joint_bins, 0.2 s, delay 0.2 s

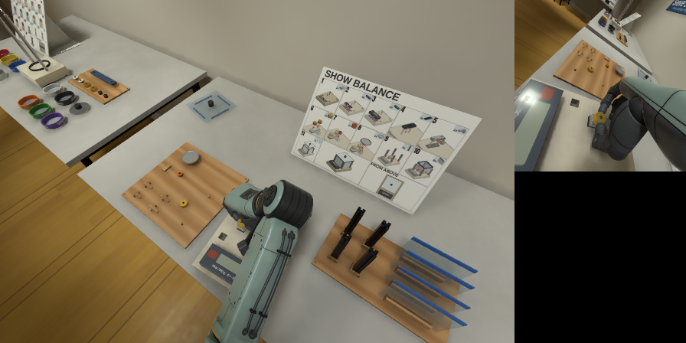R joints -27 17 96 34 -97 -59, 480 334 53, -1 -1 -100, -9 100 -1, 7, tips 19 37 129, 27 74 131, 8 53 89, -13 49 79. Torso joints 597. Base. Camera 347 68 661, 34 50 -79, 80 -60 -3

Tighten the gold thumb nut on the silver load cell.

128 128 128 128 128 128 29 128 124 129 128 133 129 128 128 128 128 128 128 128 128 128 128
